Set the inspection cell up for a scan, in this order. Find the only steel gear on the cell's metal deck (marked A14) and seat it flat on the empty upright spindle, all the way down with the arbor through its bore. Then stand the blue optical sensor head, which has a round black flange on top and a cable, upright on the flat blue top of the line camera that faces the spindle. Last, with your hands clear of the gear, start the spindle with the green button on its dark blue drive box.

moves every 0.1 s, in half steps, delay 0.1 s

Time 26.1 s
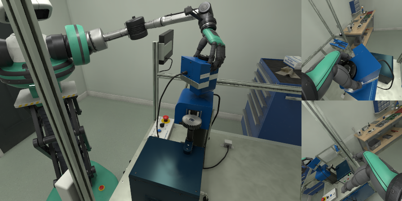C530 R401530347574546549551508415096t515488623i521606624m504606625r487607622l472604602e290565355 L552551410473594481458506590072t518503624i524416628m502417631r484418625l471416608e483525475

hold
hold
L495494504499500502500
L495500504
L496502502499500502500
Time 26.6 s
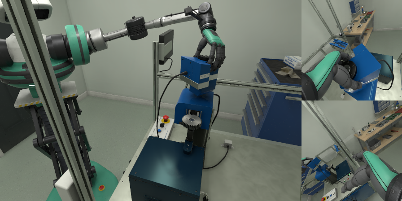C530 R401530347574546549551508415096t515488623i521606624m504606625r487607622l472604602e290565355 L552552410472594481458506590072t518503624i524416628m502417631r484418625l471416608e483526475

L496500502
L496500502499500502500
L496500502498500503500
L496500502
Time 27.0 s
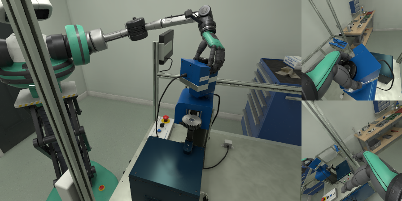C530 R401530347574546549551508415096t515488623i521606624m504606625r487607622l472604602e290565355 L552554410471594481458506590072t518503624i524416628m502417631r484418625l471416608e483527475

L496500502
L496500502
L496502502499500502500
L496502502
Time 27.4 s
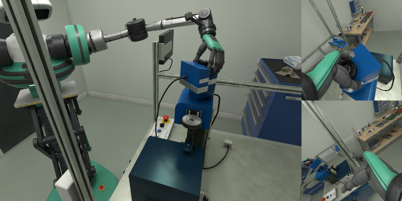C530 R401530347574546549551508415096t515488623i521606624m504606625r487607622l472604602e290565355 L552557410471593480458506590072t518503624i524416628m502417631r484418625l471416608e483528476

L496500502
L496502502
L496506502
L498510503
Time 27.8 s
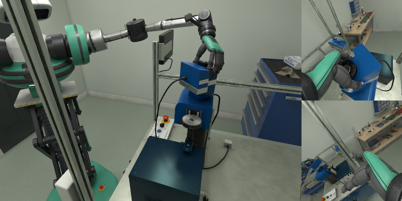C530 R400530347574546549551508415096t515488623i521606624m504606625r487607622l472604602e290565355 L552557410470593480458506590072t518503624i524416628m502417631r484418625l471416608e483528476

L500492500
L499492502
hold
hold
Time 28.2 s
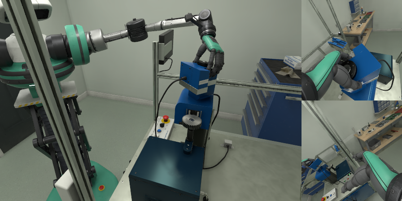C530 R400530346574546549551508415096t515488623i521606624m504606625r487607622l472604602e290565355 L552557410470593480458506591072t518503624i524415628m502417631r484418625l471416608e483528475

hold
hold
L496494502t498469499i499514500m501512499r501509499
L496502502t499486501i500506500m501506499r501506500
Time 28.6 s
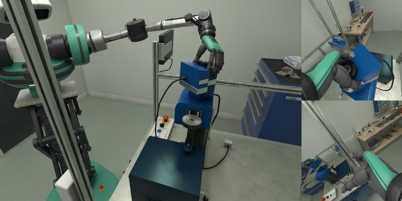C530 R400530347574546549551508415096t515488623i521606624m504606625r487607622l472604602e290565355 L552557410470593480458506590072t518503624i524415628m502417631r484418625l471416608e483528476

L495502504t500501500i500500501m500500499r501500500
L494500505500500500500t500501500i500499501m500499500r500499500l500499500
L495498506t500502500i500500501m500499500r500499500l500498500
L497494508t500501500i500502500m500498500r500498500l500497500
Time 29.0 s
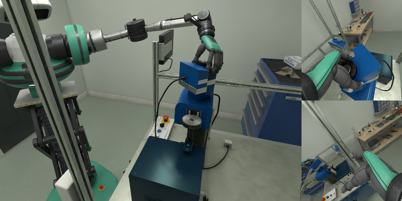C530 R400530347574546549551508415096t515488623i521606624m504606625r487607622l472604602e290565355 L551557410470593479458507590078t518506624i524410628m502415631r484416625l471415608e483528477

L497478508500500497500t500503500i500501500m500496499r500496499l500496500
L496458505496500495500t499506499i499491498m501494496r501490498l501491499
L498430503496500492500t498506499i498485496m501489495r503484498l501486495
L493410500497500488500m501485496r503484498l501488495
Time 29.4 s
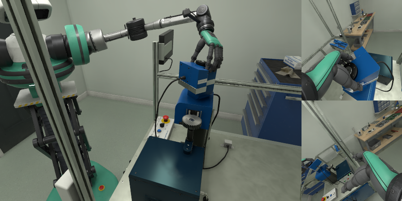C530 R400530347574546549551508415096t515488623i521606624m504606625r487607622l472604602e290565355 L551551411473594478458509590088t517511623i524406627m503410628r484408624l471407608e483528479

L474414495498500479500t498501500i498493498m501484498r502488498l501492496
L450436490499502472500i499497499m501491499l500496498
L431470486501504468500t499499500l500498499
L417498484502504467500
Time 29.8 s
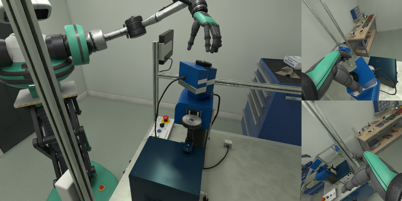C530 R400530346574546549552508415096t515488623i521606624m504606625r487607622l472604602e290565355 L544535410489597477461517590096t515513623i521395624m504393625r487393621l472396602e481526487

L408516479503504465500r501500500
L403524476506502465500
L403536476507500468500
L405548477504498471500
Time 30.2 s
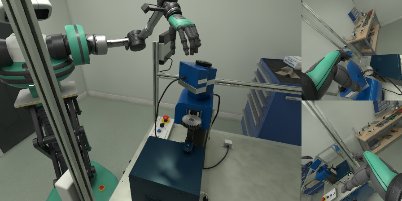C530 R400530347574546549551508415096t515488623i521606624m504606625r487607622l472604602e290565355 L525539405514597480467524591096t515512623i521395624m504393625r488393621l472396602e480545497

L411564479503496480500e483566517
L423576480501492488500e480554520
L435586484501490496500e479548519
L444592486500488500500
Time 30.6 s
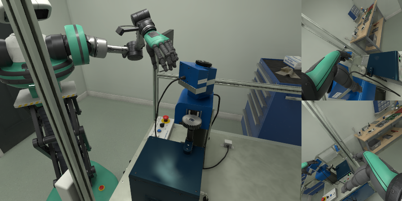C530 R400530347574546549551508415096t515488623i521606624m504606625r487607622l472604602e290565355 L508554401528594482466527590096t515512623i521395624m504393625r488393621l472396602e476560501

L449594485499486502500
L450596483499486502500
L449594485498486503500
L451594486499486504500
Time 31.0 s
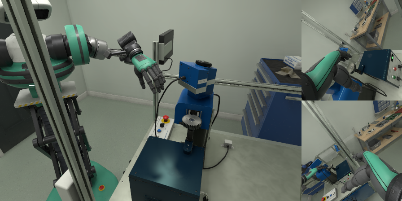C530 R400530347574546549551508415096t515488623i521606624m504606625r487607622l472604602e290565355 L497575398529594485457528586096t515512623i521395624m504393625r488393621l472396602e471569504

L451594486499486504500e494504508
L451594486499486502500e502496501
L451596486499486502500e509494492
L450594483498486503500
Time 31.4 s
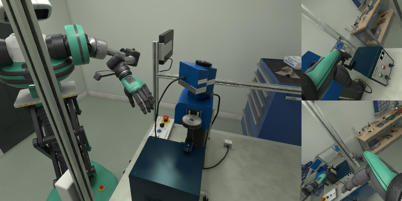C530 R400530347574546549551508415096t515488623i521606624m504606625r487607622l472604602e290565355 L486595395529595487447527580096t515512623i521395624m504393625r488393621l472396602e470570505

L452592484498486503500
L454594486498486503500e495546466
L452598487498484503500
L451598486496482502500
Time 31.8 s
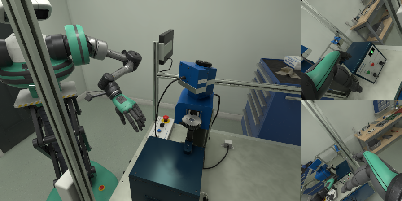C530 R400530347574546549551508415096t515488623i521606624m504606625r487607622l472604602e290565355 L476616392529595488438528574096t515512623i521395624m504393625r488393621l472395602e472574499

L455598487493478502500
L462598487490474500500
L474588491487470498500
L488574493485468496500
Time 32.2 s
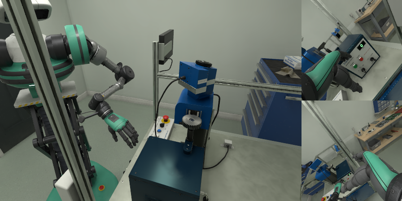C530 R400530347574546549551508415096t515488623i521606624m504606625r487607622l472604602e290565355 L467637389530595488426531560096t515512623i521395624m504393625r488393621l472395602e459595493

L500560497484468495500e453540480
L508548499485468494500
L513542500485468494500
L513542500482468494500
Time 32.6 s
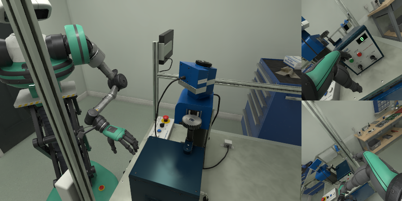C530 R400530347574546549551508415096t515488623i521606624m504606625r487607622l472604602e290565355 L468649388537592485416540536096t515512623i521395624m504393625r488393621l472395602e447605489

L513540500482468494500
L511538498485470494500
L508532499486474495500
L507526500490480497500
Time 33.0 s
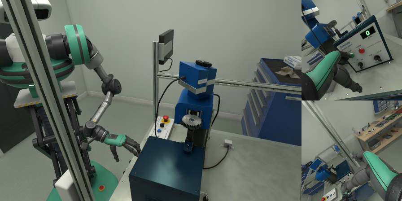C530 R400530347574546549551508415096t515488623i521606624m504606625r487607622l472604602e290565355 L471658388545588483412547511096t515512623i521395624m504393625r488393621l472395602e439610483

L504516501494486498500
hold
L500502500
L502500501500500500500
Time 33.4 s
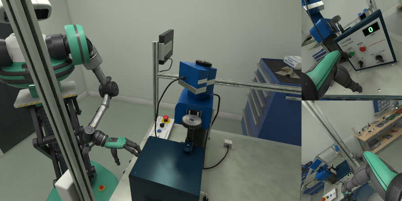C530 R400530347574546549551508415096t515488623i521606624m504606625r487607622l472604602e290565355 L471661388547587484412548501096t515512623i521395624m504393625r488393621l472395602e435612479

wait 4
L500500500
L503502500
L506502499
hold
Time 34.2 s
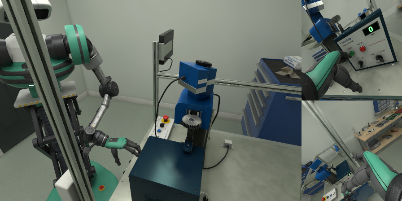C530 R400530347574546549551508415096t515488623i521606624m504606625r487607622l472604602e290565355 L472661388547587484412548501096t515512623i521395624m504393625r488393621l472395602e435612479

hold
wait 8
L503500500
L507498498
L511498496
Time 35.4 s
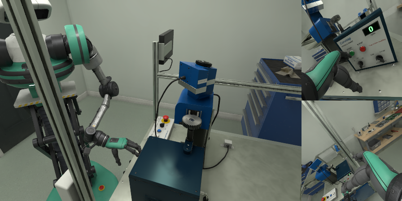C530 R400530347574546549551508415096t515488623i521606624m504606625r487607622l472604602e290565355 L473661388547587484412548501096t515512623i521395624m504393625r488393621l472395602e435612479

L511498496
L511498496
L510498497
L508498496
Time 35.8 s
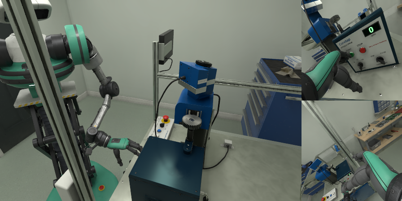C530 R400530347574546549551508415096t515488623i521606624m504606625r487607622l472604602e290565355 L475661387547587484412548501096t515512623i521396624m504393625r488393621l472395602e436612479

L511500496
L514500495i500497499
L514500495
L514500495i501495498
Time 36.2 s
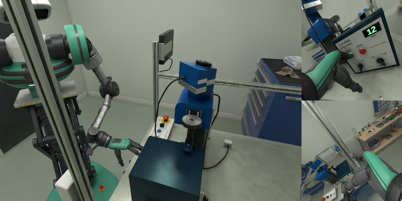C530 R400530347574546549551508415096t515488623i521606624m504606625r487607622l472604602e290565355 L476660386547587484412548501096t515512623i520398625m504393625r488393621l472395602e436612478

L499502502i502494498
Li503492497
hold
Li502495498
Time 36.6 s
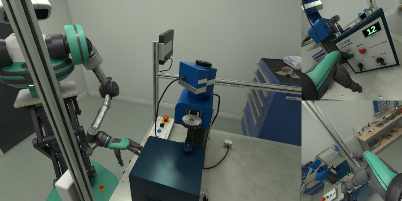C530 R400530347574546549551508415096t515488623i521606624m504606625r487607622l472604602e290565355 L476660386547587484412548501096t515512623i521397624m504393625r488393621l472395602e436612478

Li501497499
Li501499500
L493498502i501501501
L470498510i501503501
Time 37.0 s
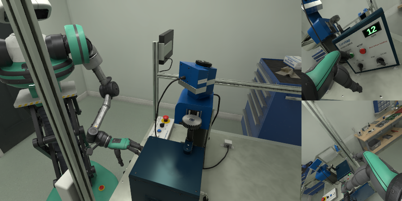C530 R400530347574546549551508415096t515488623i521606624m504606625r487607622l472604602e290565355 L476660386547587484412548501096t515512623i521398624m504393625r488393621l472395602e436612478

L447494518i501502501
L432486524i500499500
L427478525i499495499
L429472525
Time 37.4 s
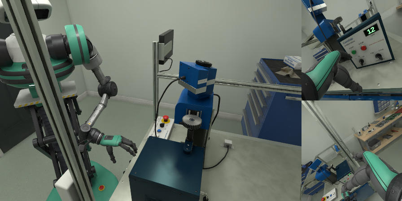C530 R400530347574546549551508415096t515488623i521606624m504606625r487607622l472604602e290565355 L466659390547587484412548501096t515512623i522399625m504393625r488393621l472395602e432613482

L443474520
L460480513i500499500
L477488508
hold
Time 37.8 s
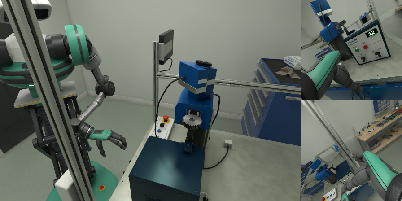C530 R400530347574546549551508415096t515488623i521606624m504606625r487607622l472604602e290565355 L453653394547587483412548501096t515512623i521394624m504393625r488393621l472395602e428613485

L499498502
hold
L500500500
hold
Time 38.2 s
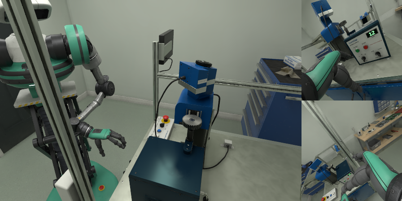C530 R400530347574546549551508415096t515488623i521606624m504606625r487607622l472604602e290565355 L452653395547587484412548501096t515512623i521394624m504393625r488393621l472395602e427613486

hold
hold
hold
hold
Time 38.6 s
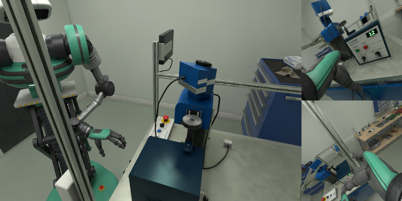C530 R400530347574546549551508415096t515488623i521606624m504606625r487607622l472604602e290565355 L452653394547587484412548501096t515512623i521394624m504393625r488393621l472395602e427613486

hold
hold
hold
hold
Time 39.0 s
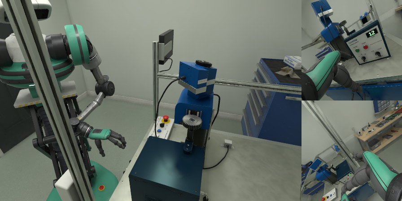C530 R400530347574546549551508415096t515488623i521606624m504606625r487607622l472604602e290565355 L452653394547587484412548501096t515512623i521394624m504393625r488393621l472395602e427613486

hold
hold
hold
hold
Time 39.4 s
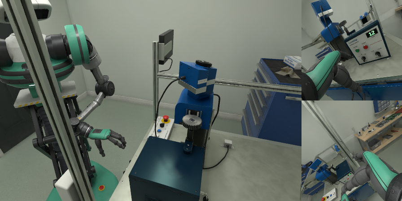C530 R400530347574546549551508415096t515488623i521606624m504606625r487607622l472604602e290565355 L452653394547587484412548501096t515512623i521394624m504393625r488393621l472395602e427613486

hold
hold
hold
hold
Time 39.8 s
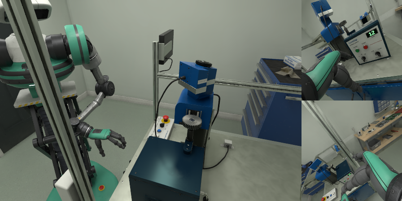C530 R400530347574546549551508415096t515488623i521606624m504606625r487607622l472604602e290565355 L452653394547587484412548501096t515512623i521394624m504393625r488393621l472395602e427613486

done
